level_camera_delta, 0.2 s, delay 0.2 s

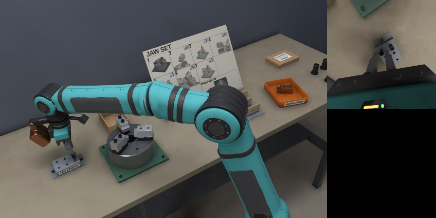R -400 794 805, 1 100 0, 25 0 -97, 20. Camera 858, -5 62 78, 100 7 0

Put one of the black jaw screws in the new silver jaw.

R500508500500500500500
